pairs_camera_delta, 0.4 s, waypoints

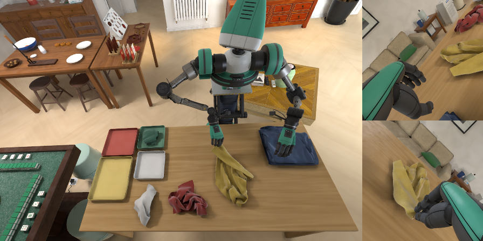R 246 150 1127, 13 75 64, 17 62 -76, 0, tips 15 38 125, 24 49 125, 4 50 126, -13 47 122, -28 49 109. L 535 163 973, 1 75 66, 44 -60 67, 44, tips 15 -17 124, 21 -76 125, 4 -76 125, -13 -77 122, -28 -79 109. Base. Camera 1108, -9 -61 -79

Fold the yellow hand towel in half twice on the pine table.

R: position x=-11 y=-22 z=+29 rotation rx=+1.6 ry=-0.5 rz=-0.3 thumb thumb_x=+2 thumb_y=+25 thumb_z=-10 index index_x=-4 index_y=-12 index_z=-5 middle middle_x=+0 middle_y=-6 middle_z=-3 ring ring_x=+0 ring_y=+1 ring_z=+0 little little_x=+0 little_y=+0 little_z=+0 | L: position x=+0 y=+0 z=+0 grip=+1 thumb thumb_x=+0 thumb_y=+0 thumb_z=+0 index index_x=+0 index_y=+0 index_z=+1 middle middle_x=+0 middle_y=+1 middle_z=+0 ring ring_x=+0 ring_y=+0 ring_z=+0 little little_x=+0 little_y=+0 little_z=+0
